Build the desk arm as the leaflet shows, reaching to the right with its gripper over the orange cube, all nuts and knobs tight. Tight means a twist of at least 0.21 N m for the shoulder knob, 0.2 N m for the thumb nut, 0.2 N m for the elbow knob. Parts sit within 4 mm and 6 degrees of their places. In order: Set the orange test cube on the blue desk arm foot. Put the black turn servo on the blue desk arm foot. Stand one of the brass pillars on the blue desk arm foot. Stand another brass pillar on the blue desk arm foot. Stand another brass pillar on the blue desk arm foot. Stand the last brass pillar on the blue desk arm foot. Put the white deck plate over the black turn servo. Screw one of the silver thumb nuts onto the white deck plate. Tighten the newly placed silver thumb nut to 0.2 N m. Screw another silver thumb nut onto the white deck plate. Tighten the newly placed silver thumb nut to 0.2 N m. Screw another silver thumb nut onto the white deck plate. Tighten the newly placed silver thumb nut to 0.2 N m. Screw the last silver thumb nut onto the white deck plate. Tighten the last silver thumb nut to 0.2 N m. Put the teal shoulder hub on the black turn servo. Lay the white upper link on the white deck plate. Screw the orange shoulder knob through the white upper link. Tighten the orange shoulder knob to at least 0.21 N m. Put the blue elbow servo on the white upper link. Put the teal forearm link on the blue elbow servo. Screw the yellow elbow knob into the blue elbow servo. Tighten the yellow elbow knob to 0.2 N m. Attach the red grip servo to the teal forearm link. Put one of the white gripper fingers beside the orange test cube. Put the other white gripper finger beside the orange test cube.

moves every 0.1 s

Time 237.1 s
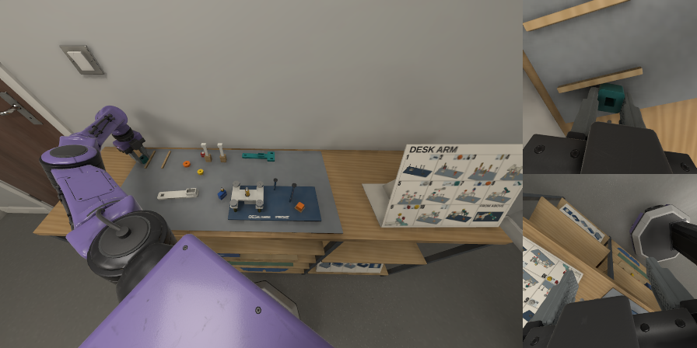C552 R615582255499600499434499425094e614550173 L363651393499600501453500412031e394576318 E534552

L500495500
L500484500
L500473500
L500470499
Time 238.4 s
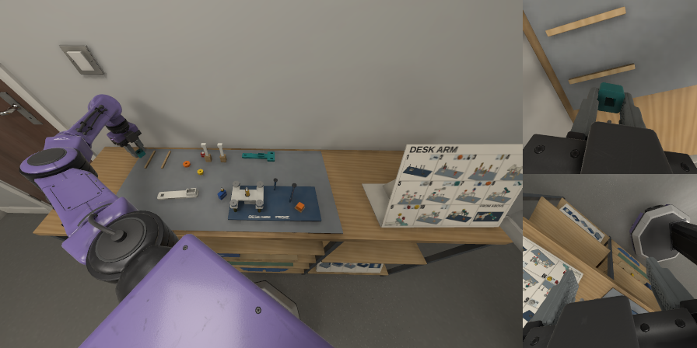C552 R615582255499600499434499425094e614550173 L364640392499600501453500412031e390574311 E534552

L553490476500504499500
L560489473500506499500e484501465
L562489473499507499500e489502471
L562489473499509499500
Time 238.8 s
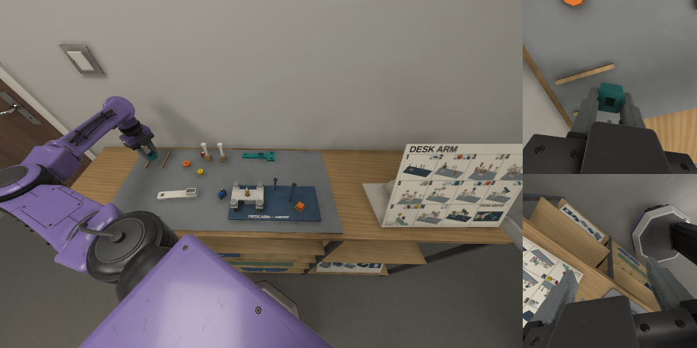C552 R615582255499600499434499425094e614550174 L385636382498600502447501415031e383574299 E534552

L561489473499510499500
L561489473499510499500
L561489473499510499500
L562489473499510499500
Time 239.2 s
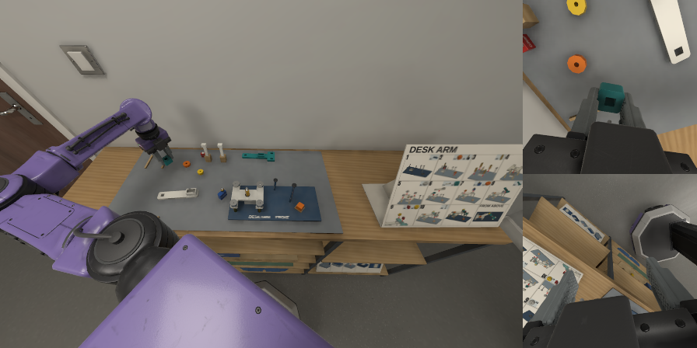C552 R615582255499600499434499425094e614550174 L405632373499600502438501422031e381574293 E534552

L562490472499510499500
L562490472499510500500
L562489472499510500500
L562489472499510500500
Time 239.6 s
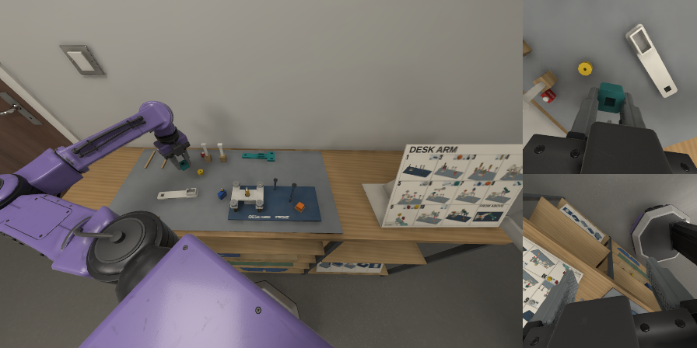C552 R615582255499600499434499425094e614550173 L424629364499600501430500429031e381573294 E534552

L562489472499510499500
L562489472499510499500
L562489473499510499500
L562488473500510499500
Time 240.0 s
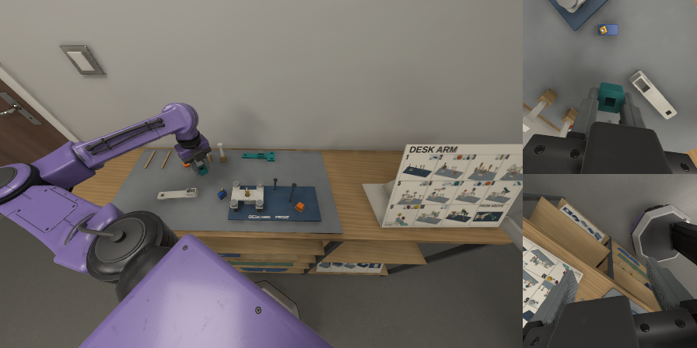C552 R615582255499600499434499425094e614550173 L445625354499600501422500437031e383573301 E534552

L562488473500510499500
L562489473500510500500
L562490473499510500500
L560491475499510500500
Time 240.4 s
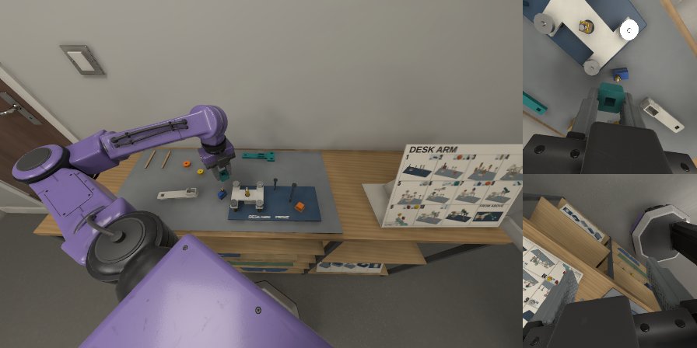C552 R615582255499600499434499425094e614550174 L468621344499600501414500449031e392573315 E534552

L556492477500509499500
L543498482500507499500
L529506487500505499500
L514512493
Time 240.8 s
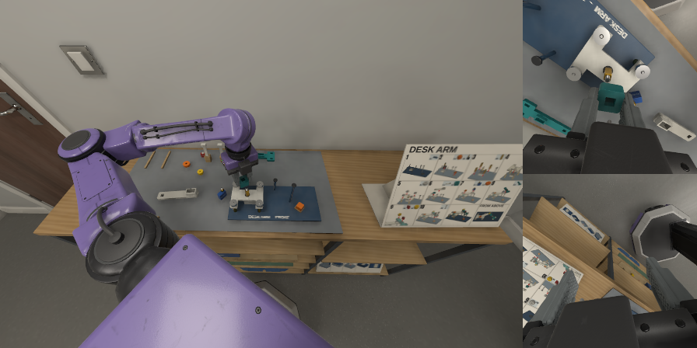C552 R615583255499600499434499425094e614550173 L484620336499600501410500457031e402573327 E534552

L505512497
L501508499
hold
L500501500
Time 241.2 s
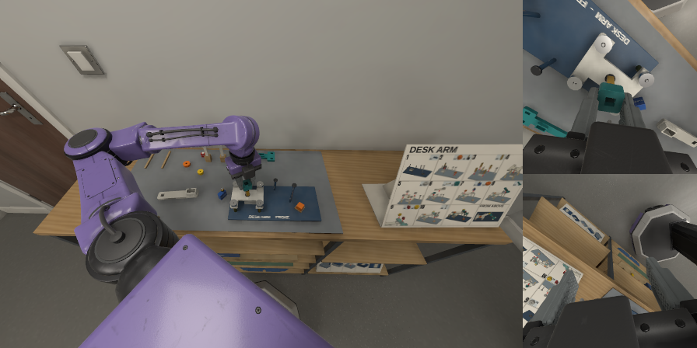C552 R615582255499600499434499425094e614550173 L486623336500600501409500458031e404573327 E534552

hold
hold
L500502501
L500504500
L500507500
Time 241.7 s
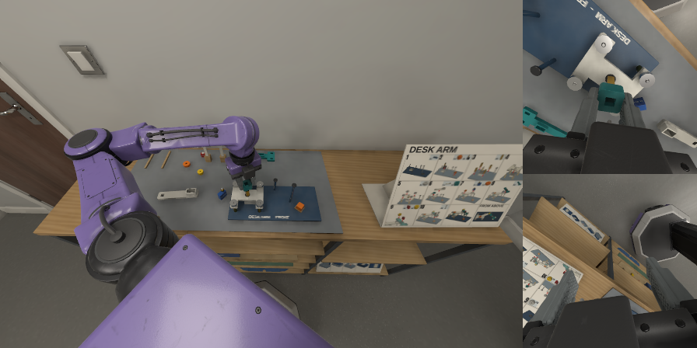C552 R615582255499600499434499425094e614550173 L486624336500600501409500458031e404573327 E534552

L500508499
L500508500
L500507500
hold
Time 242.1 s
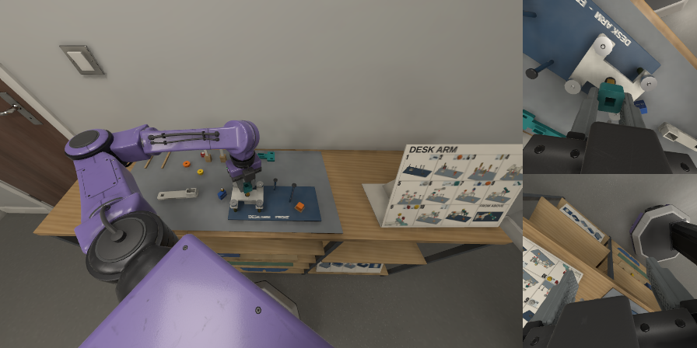C552 R615582255499600499434499425094e614550173 L486627336500600501409500457031e404574327 E534552

L500502500
hold
hold
L500502499500499500500
L500504499
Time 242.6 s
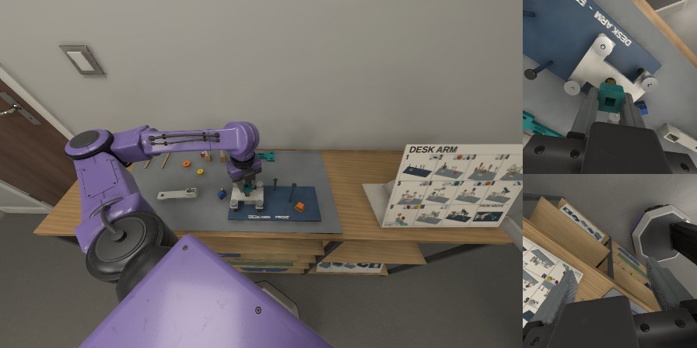C552 R615582255499600499434499425094e614550173 L486627336500600501410500457031e404574327 E534552

L500507499
L500508500
L500506500
L500504500
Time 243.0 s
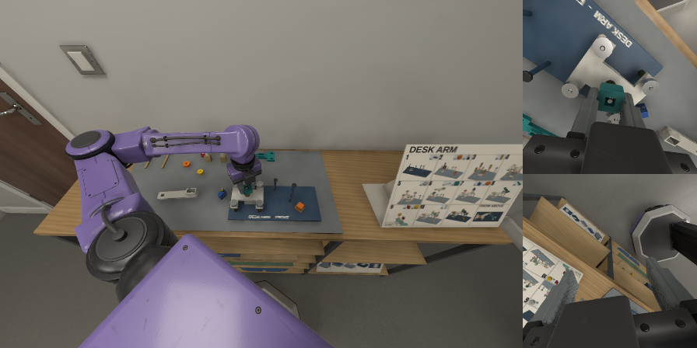C552 R615582255499600499434499425094e614550173 L486630335500600501410500457031e404574327 E534552

hold
hold
hold
L500508500
L500515501
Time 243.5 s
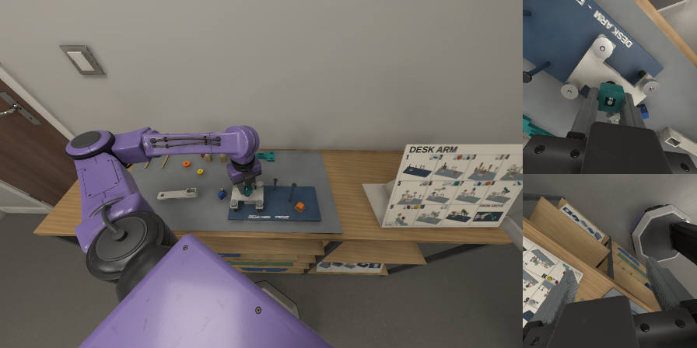C552 R615582255499600499434499425094e614550173 L486630336500600501410500457031e403575327 E534552

L500519501
L500515501
L500509500
hold
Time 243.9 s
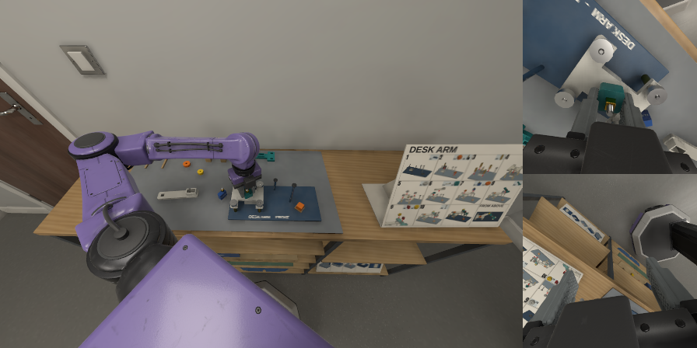C552 R615582255499600499434499425094e614550174 L486636336500600501410500457031e404576327 E534552

hold
hold
L500502500500500500515
L500502500500500500511
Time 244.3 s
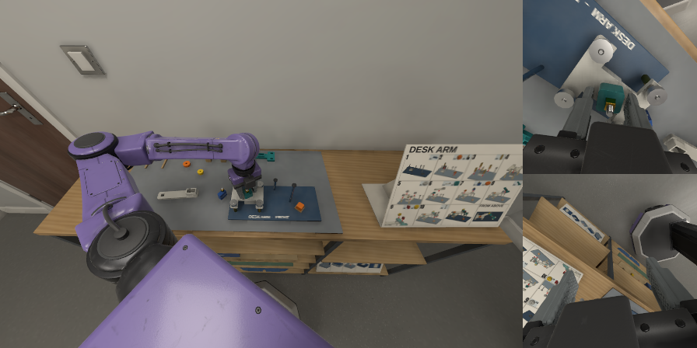C552 R615582255499600499434499425094e614550174 L486636336500600501410500457047e404576327 E534552

hold
L500500500
L500498500
L500487500e500500499
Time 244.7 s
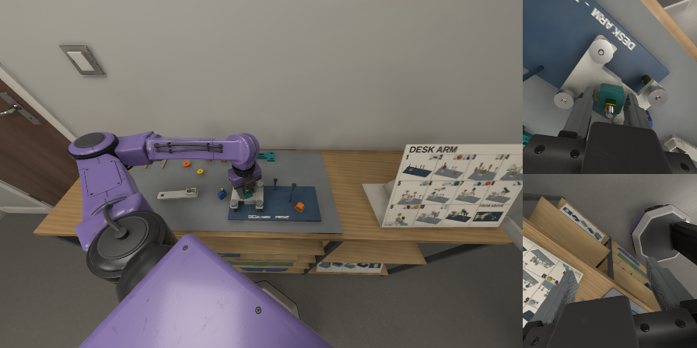C552 R615582255499600499434499425094e614550174 L486636336500600501410500457042e404576327 E534552

L498473501500499500505e498498498
L489462504500495500500
L478459508500490500500
L462473514500484500500
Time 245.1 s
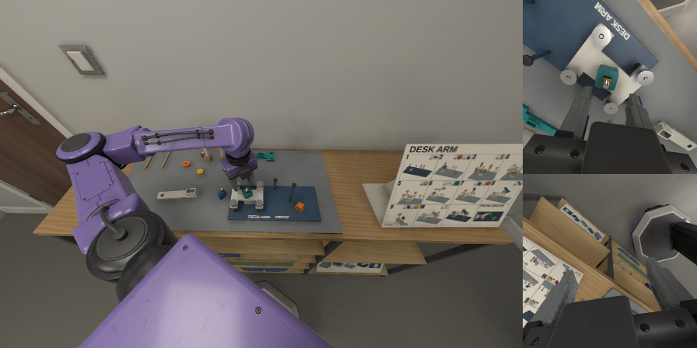C552 R615582255499600499434499425094e614550173 L482623337500600501413501450047e401574325 E534552

L449490519500478500500
L440505521499475500500
L437511522499473500500
L437513519500473501500
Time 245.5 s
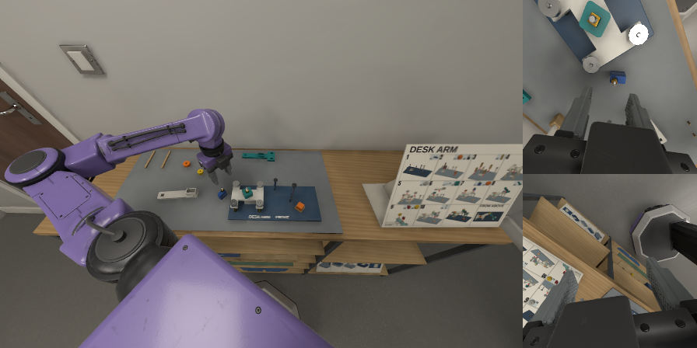C552 R615582255499600499434499425094e614550173 L465624344500600501428501430047e389573310 E534552

L437514515500473501500e477495452
L436513508500473501500e481493451
L435513503500473501500
L435512497500473501500
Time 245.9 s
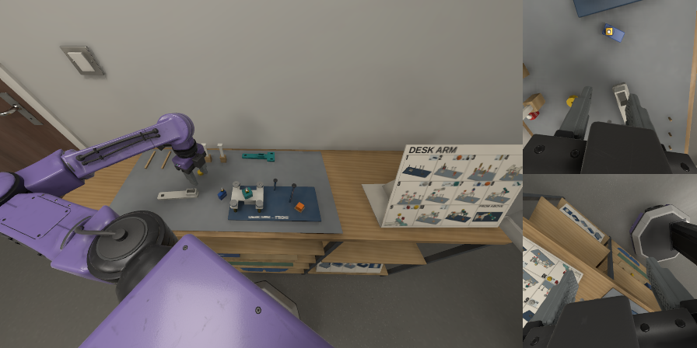C552 R615583255499600499434499425094e614551173 L440630348500600500459500409047e381571293 E534552

L436512493500473501500
L436512490500474500500
L437513489500474500500
L445517489500477500500
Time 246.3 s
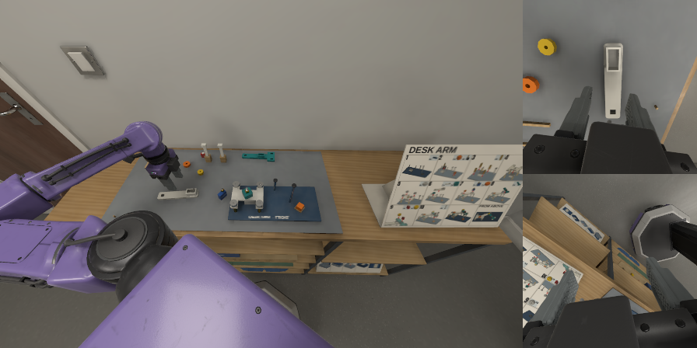C552 R615583255499600499434499425094e614551173 L418634345500600500489500401047e377571275 E534552

L455522491500481501500
L472524494500489501500
L485522498500494501500
L495515499
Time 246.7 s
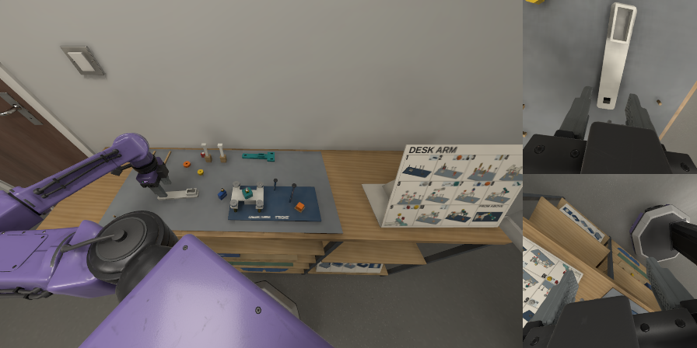C552 R615583255499600499434499425094e614551173 L409642343499600500503500400047e378572268 E534552

hold
hold
hold
L500510500
L500521501500499500500
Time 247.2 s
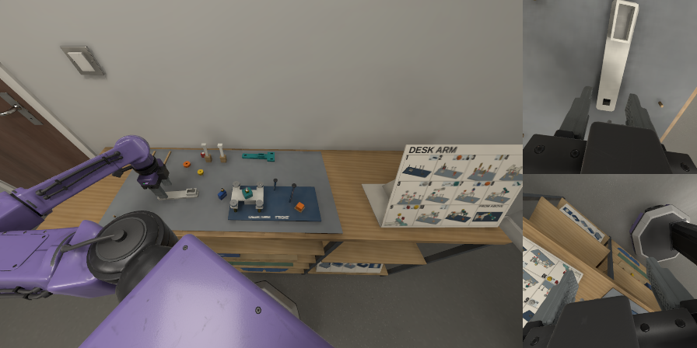C552 R615583255499600499434499425094e614551173 L408644343499600500504500400047e377572268 E534552

L500527501
L500524500
L500514499
L500506499
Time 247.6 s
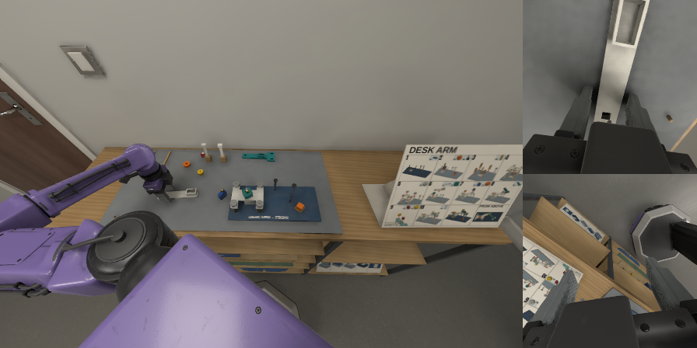C552 R615583255499600499434499425094e614551173 L408652343499600500505500400047e377574269 E534552

L500501500
hold
hold
L500500500500500500460
L500500500500500500460
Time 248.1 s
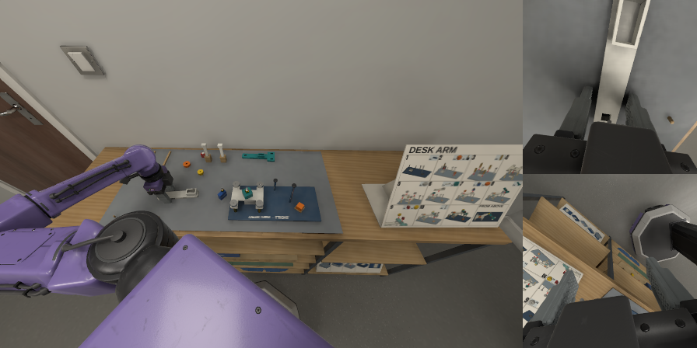C552 R615583255499600499434499425094e614551173 L408652343499600500505500400036e377574270 E534552

L500500500500500500464
hold
L500493500
L500481500
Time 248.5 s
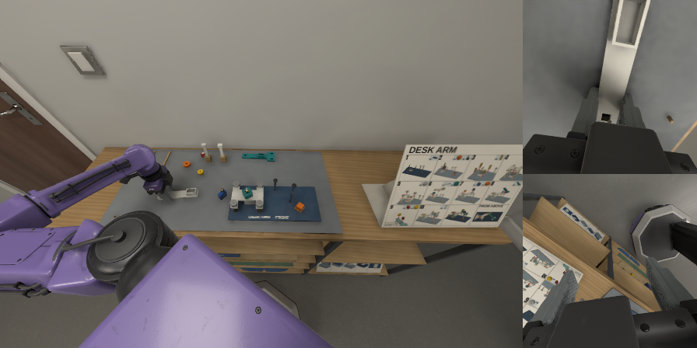C552 R615583255499600499434499425094e614551173 L408652343499600500504500400031e377574270 E534552

L500472499
L500471499
L501478499500500500500
L501488500
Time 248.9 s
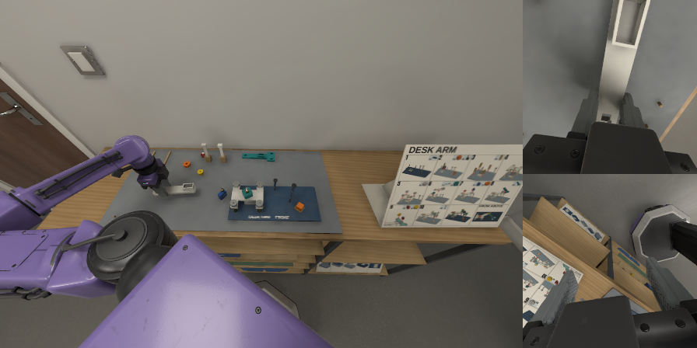C552 R615583255499600499434499425094e614551174 L408642343499600500505500400031e377571268 E534552

hold
hold
hold
L500487500e500499497
L501473500e501497498
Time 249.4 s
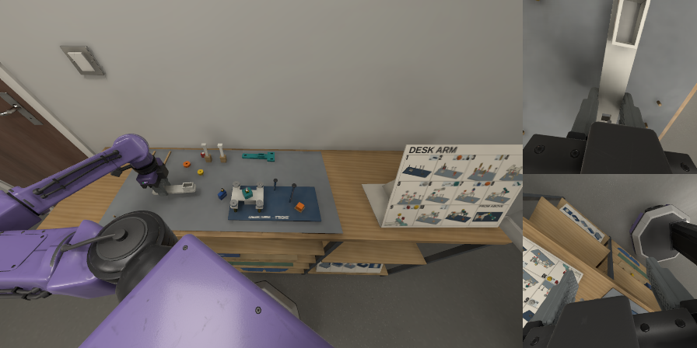C552 R615583255499600499434499425094e614551173 L408641343499600500505500400031e378571267 E534552

L509459500500499500500
L520456499500497500500
L537464498500495500500
L551477498499493500500
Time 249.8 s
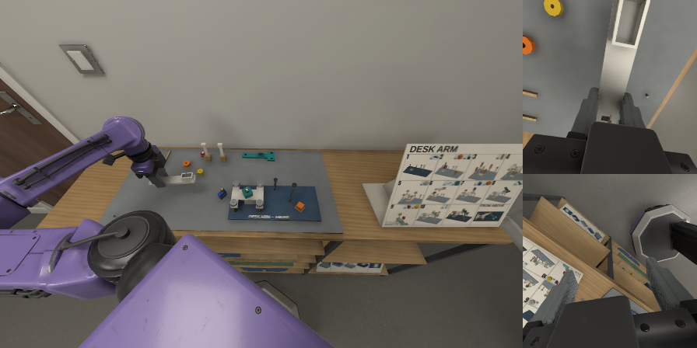C552 R615582255499600499434499425094e614550174 L414626343499600501508501400031e378566268 E534552

L561488497499492500500
L565493497499492499500
L566495496500492499500
L567495497500491499500
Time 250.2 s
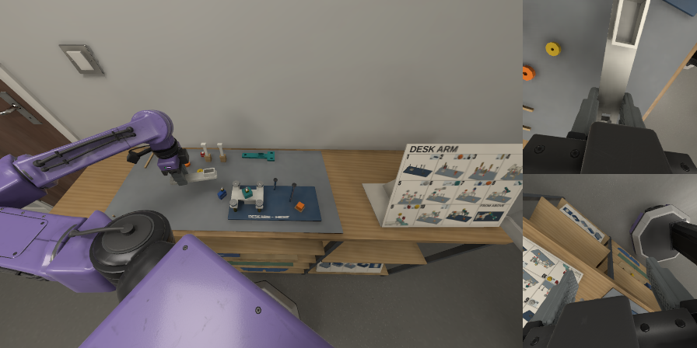C552 R615582255499600499434499425094e614550173 L436623341499600500517500401031e379563281 E534552

L567495497500491499500
L567495497500491499500
L566496497500492499500
L566496496500492500500
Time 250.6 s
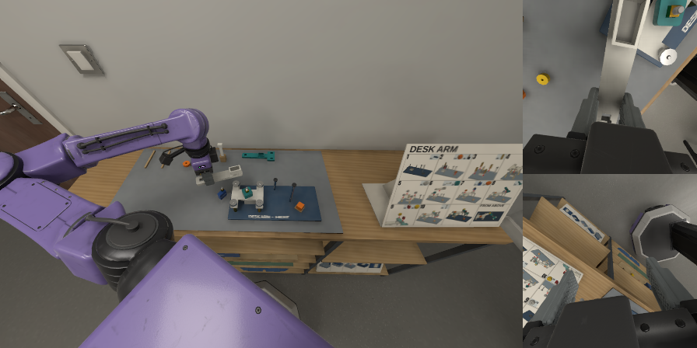C552 R615582255499600499434499425094e614550173 L459621340499600500528500404031e385565302 E534552

L565495496500491499500
L565495496500491499500
L563496496500491499500
L558498496500493500500
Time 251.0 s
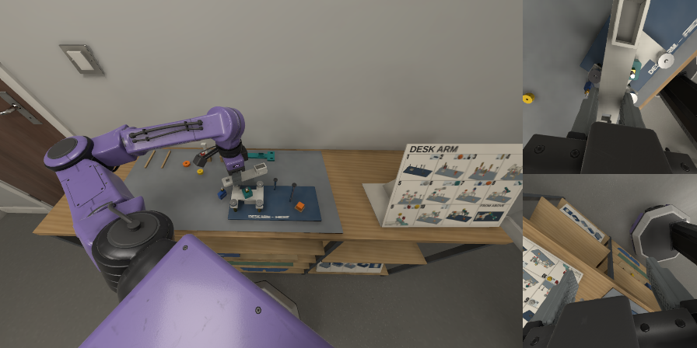C552 R615582255499600499434499425094e614550173 L481620338499600499537500407031e399575324 E534552

L544503497501494500500
L528509498
L513513499
L504513499
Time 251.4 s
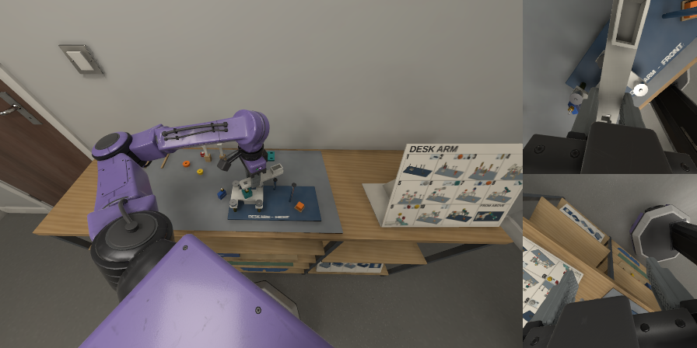C552 R615582255499600499434499425094e614550173 L493622337498600500542500409031e411580332 E534552

hold
hold
hold
L500500500
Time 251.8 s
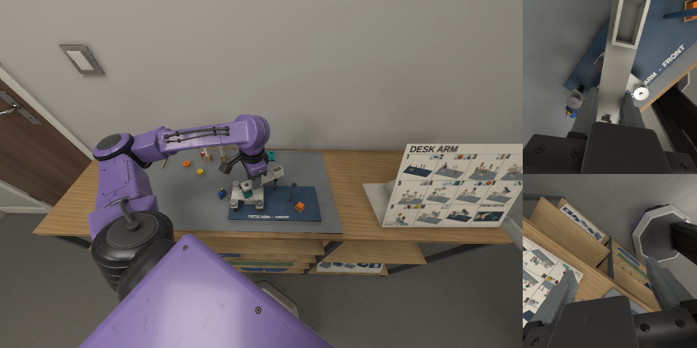C552 R615582255499600499434499425094e614550173 L494624337499600500542500409031e411581332 E534552

hold
hold
L499502500
L499505500
L499507500
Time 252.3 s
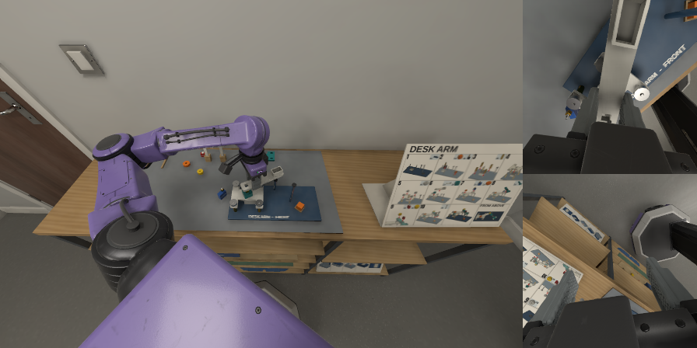C552 R615582255499600499434499425094e614550173 L494625337499600500542500409031e410581332 E534552

L499509500
L500508501
L500507500
L500504500
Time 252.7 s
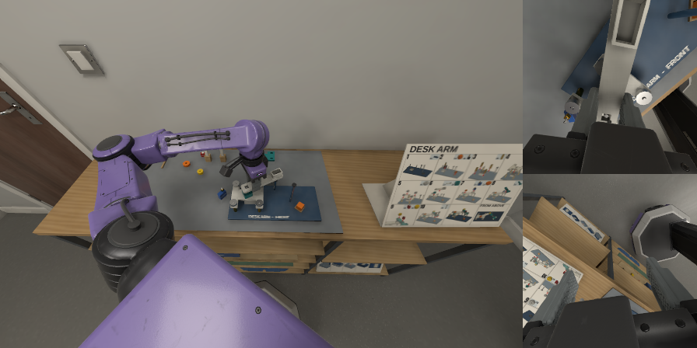C552 R615582255499600499434499425094e614550173 L494628337499600500542500409031e410581332 E534552

hold
hold
hold
L500501500
L500503500
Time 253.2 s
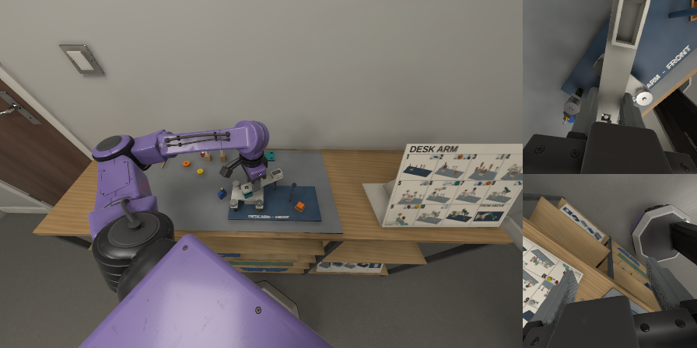C552 R615582255499600499434499425094e614550173 L493628337499600500542500409031e410581332 E534552

L500506499
L500507499
hold
L500503500
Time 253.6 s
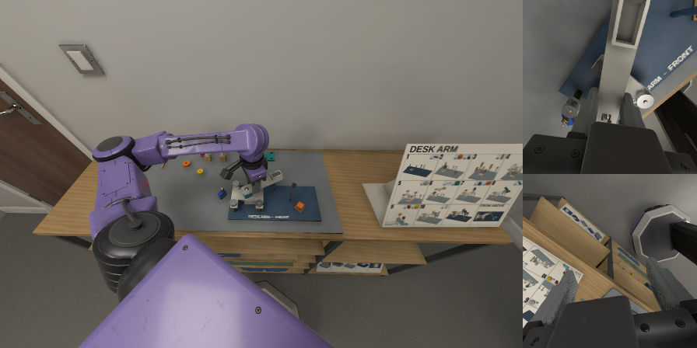C552 R615582255499600499434499425094e614550173 L493630337499600500542500409031e410582331 E534552

hold
hold
hold
L500502500
L500504500
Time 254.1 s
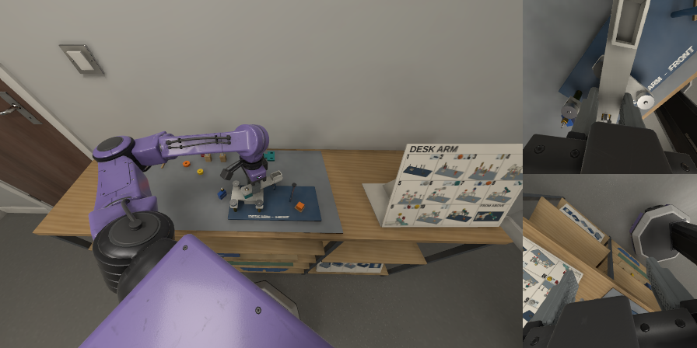C552 R615582255499600499434499425094e614550174 L493631337499600500542500409031e410582331 E534552

L500504500
L500503500500500500515
L500501500500500500512
hold
hold
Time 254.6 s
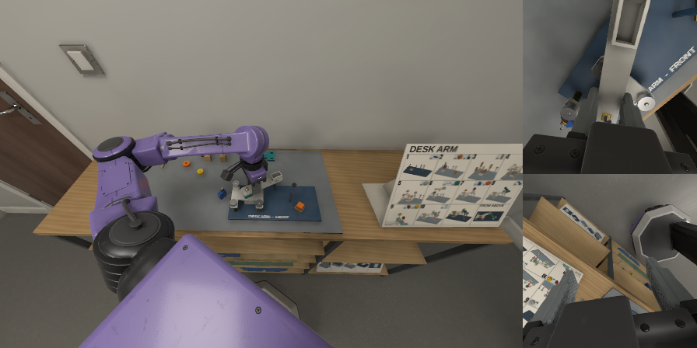C552 R615582255499600499434499425094e614550174 L494632337499600500542501409031e410582331 E534552

hold
hold
L500497500
L498486501
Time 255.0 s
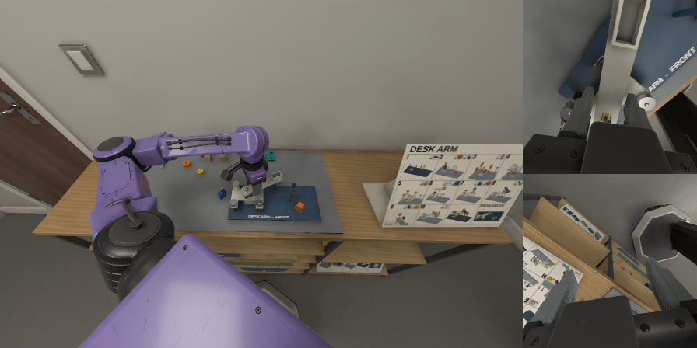C552 R615582255499600499434499425094e614550173 L493632337499600500542500409043e410582331 E534552

L494473503500500500505
L480469512
L464473521
L450487529500499500500
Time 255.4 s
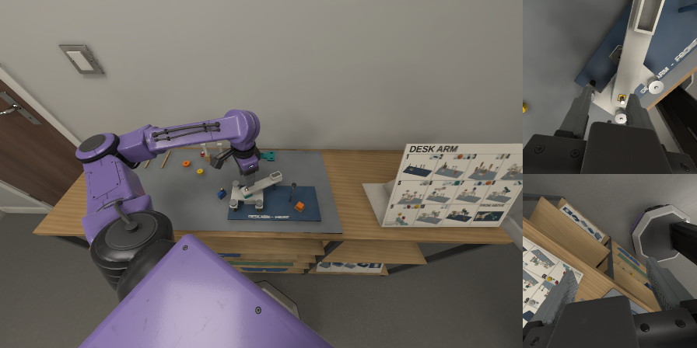C552 R615582255499600499434499425094e614550174 L488623341499600500542501409048e405578329 E534552

L443499532
L441508533
L440510534500499500500e471481463
L440511534e478481467
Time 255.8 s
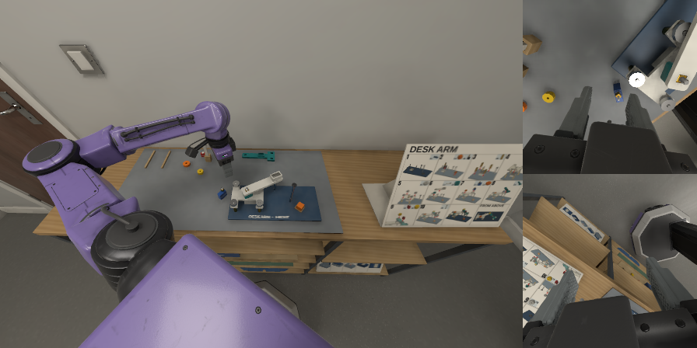C552 R615582255499600499434499425094e614551173 L466624354500600500543500410048e393572316 E534552

L440510535e483482472
L439511535
L439510535500499501500
L439510534
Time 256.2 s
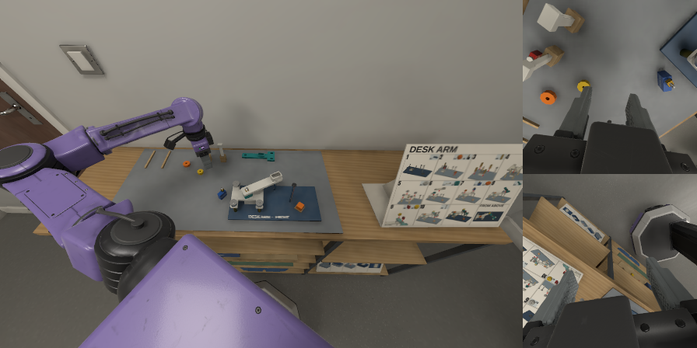C552 R615582255499600499434499425094e614550173 L445628367499600499544500410048e387567307 E534552

L439509534
L440510533501499500500
L441512532
L449520528
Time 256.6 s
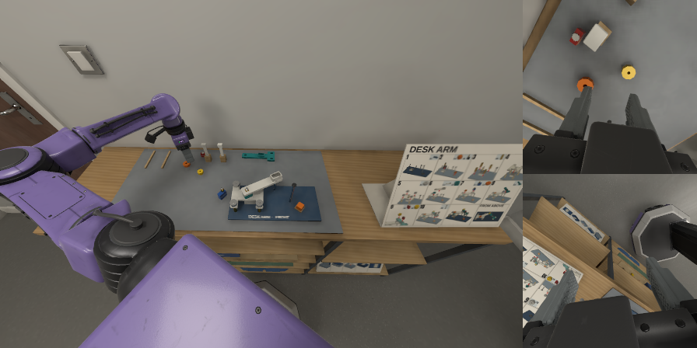C552 R615582255499600499434499425094e614550173 L424632378500600499545500411048e386567305 E534552

L460528523
L475530515
L488527508
L497517502
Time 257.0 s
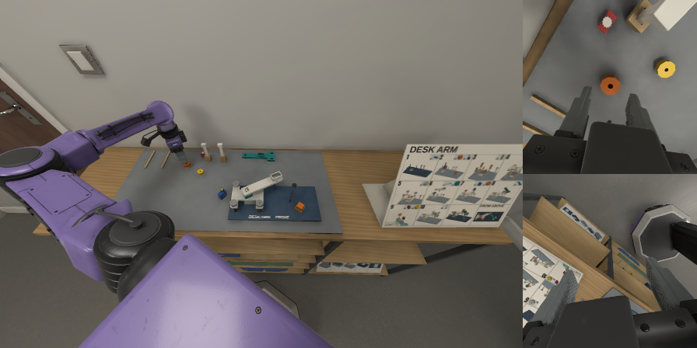C552 R615582255499600499434499425094e614550173 L416641384500600499545500411048e387569307 E534552

hold
hold
hold
hold
L502511501
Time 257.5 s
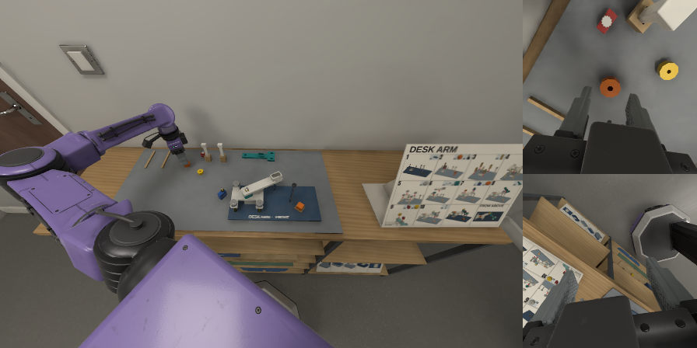C552 R615582255499600499434499425094e614550173 L416643384499600500545500411048e387569307 E534552

L503521501
L502526501
L501523501
L500514501
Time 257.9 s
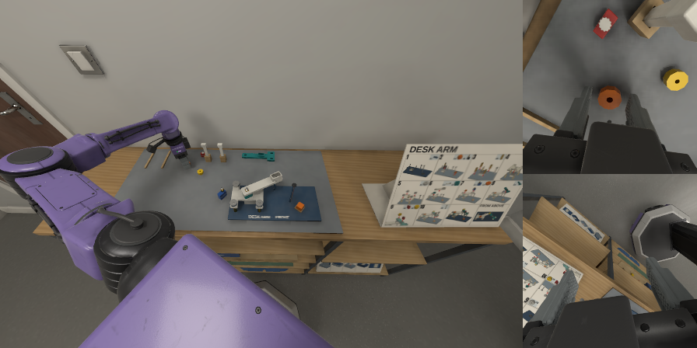C552 R615582255499600499434499425094e614550173 L416650384499600500545500411048e388570309 E534552

L500507500
hold
hold
hold
L500500500500499500460
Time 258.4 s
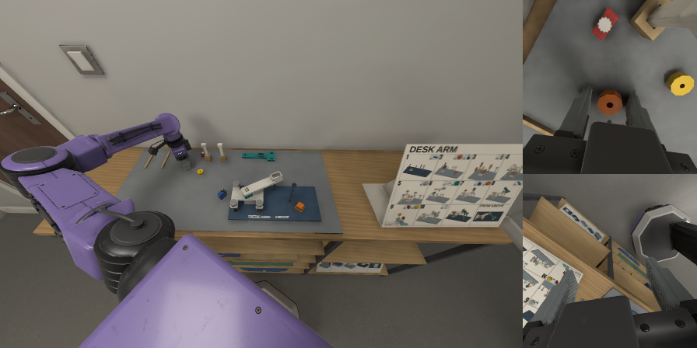C552 R615582255499600499434499425094e614550173 L416652384499600500545500411048e388571310 E534552

L500500500500499500460
L500499499500500500460
L500500499500500500490
L500493500500500500490
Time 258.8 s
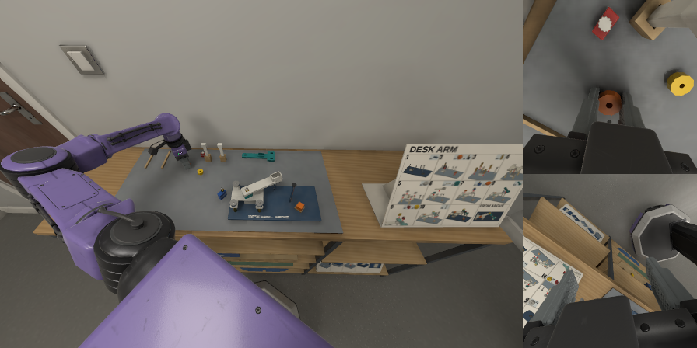C552 R615582255499600499434499425094e614550173 L416652384499600500545500411030e388570310 E534552

L500481500500500500490
L500472500
L500470499
L500478499
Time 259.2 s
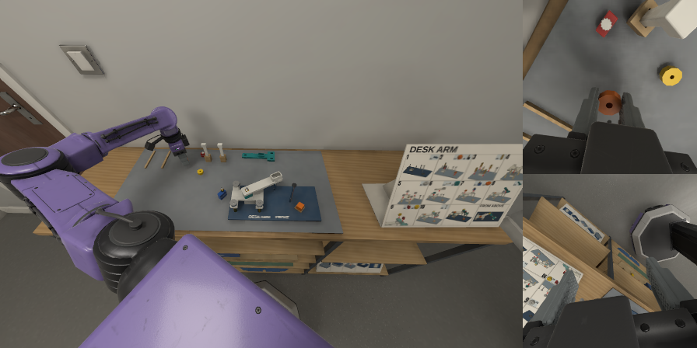C552 R615582255499600499434499425094e614550174 L416644384499600500545500411030e387569308 E534552

L500488500
hold
hold
hold
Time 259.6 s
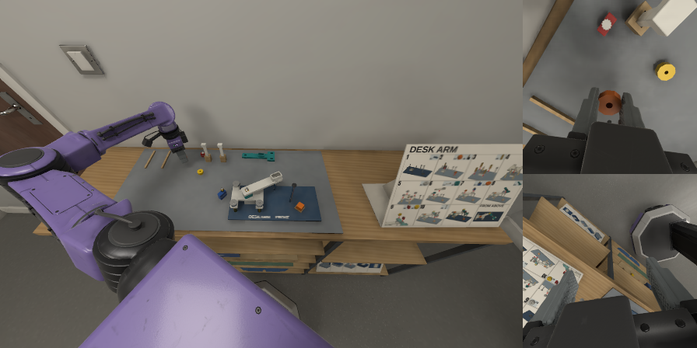C552 R615582255499600499434499425094e614550173 L416641384499600500545500411030e387569307 E534552

hold
L513495491500492500500e499494497
L527491483500484500500
L542487473500475500500
L549485468500470500500
